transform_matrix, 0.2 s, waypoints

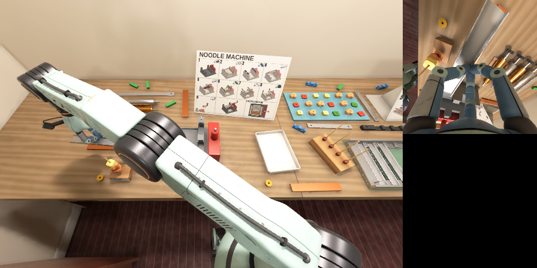R 369 599 163, 0 0 -100, 99 -11 0, 0, tips 0 -8 143, 5 4 143, -4 4 143. Base. Head 0 57. Camera 38 210 696, 54 0 -84, 0 -100 0
matrix: 0.106 0.994 -0.001 0.369 0.994 -0.106 -0.001 0.599 -0.001 -0.001 -1.000 0.163; gripper: 0.000; thumb: 0.000 -0.008 0.143; index: 0.005 0.004 0.143; middle: -0.004 0.004 0.143
base: 0.000 0.000 0.000
head: 0.001 1.002

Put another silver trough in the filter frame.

matrix: 0.311 0.950 0.011 0.370 0.950 -0.311 0.018 0.583 0.021 0.005 -1.000 0.270; gripper: 0.036; thumb: 0.000 0.018 0.125; index: -0.025 -0.015 0.111; middle: 0.027 -0.016 0.111
